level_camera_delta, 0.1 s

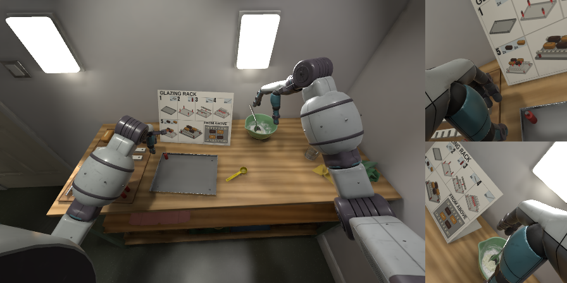R 239 445 600, -1 100 0, -43 -1 90, 119, tips 21 -14 152, 30 130 154, 6 130 155. L -295 599 529, -2 100 2, 31 3 -95, 42, tips 21 -27 153, 34 -89 154, 9 -89 154. Base. Camera 726, 0 73 68, 100 0 0

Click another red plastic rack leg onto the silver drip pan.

R499500499500500500500t500500500i500500500m500500500 L430498487498521498501t500500500i500500500m500501500 B500500500
